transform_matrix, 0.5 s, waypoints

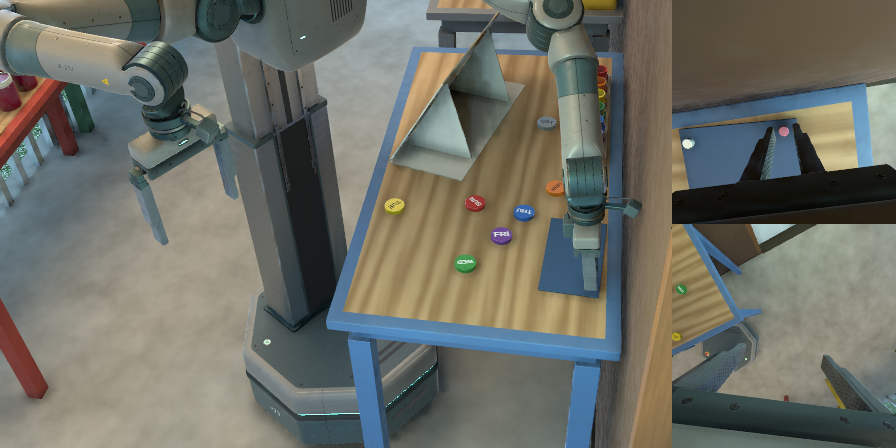R 410 -533 459, 0 0 -100, 0 -100 0, 128. L 735 103 35, 10 7 -99, 55 -84 0, 30. Base. Camera 1394 -998 1356, -59 44 -67, 67 73 -11
right matrix: 1.000 0.000 -0.002 0.410 0.000 -1.000 0.002 -0.533 -0.002 -0.002 -1.000 0.459; gripper: 0.128
left matrix: 0.829 0.549 0.101 0.735 0.546 -0.836 0.065 0.103 0.120 0.001 -0.993 0.035; gripper: 0.030
base: 0.000 0.000 0.000

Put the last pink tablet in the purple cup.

right matrix: 1.000 0.000 -0.002 0.411 0.000 -1.000 0.002 -0.532 -0.002 -0.002 -1.000 0.459
left matrix: 0.829 0.550 0.102 0.734 0.546 -0.835 0.066 0.104 0.121 0.001 -0.993 0.023
